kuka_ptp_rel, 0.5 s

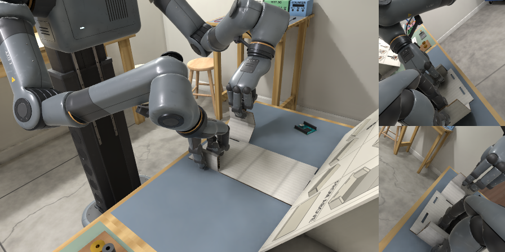R joints 28 17 -19 91 59 -91 -57, 552 -75 18, 1 1 -100, -2 100 1, 19, tips 16 27 124, 25 62 124, 6 64 124, -13 40 66. L joints 31 20 -20 98 62 -94 -47, 549 70 75, 1 3 -100, -1 100 3, 0, tips 17 -39 122, 24 -52 125, 6 -52 124, -14 -43 56. Torso joints 690. Base. Camera 884 -460 418, -60 61 -52, 74 66 -8

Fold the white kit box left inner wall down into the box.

R: PTP_REL {A1 0.36, A2 -0.03, A3 0.04, A4 -0.56, A5 0.22, A6 -0.18, A7 -0.05}
R: GRIP(20.3)
L: PTP_REL {A1 -4.11, A2 0.25, A3 6.28, A4 -1.31, A5 7.13, A6 2.63, A7 -7.17}
L: SET_thumb({thumb_x -3.8, thumb_y 24.5, thumb_z 10.0})
L: SET_index({index_x 1.0, index_y -16.9, index_z 7.1})
L: SET_middle({middle_x 0.0, middle_y -12.2, middle_z 5.8})
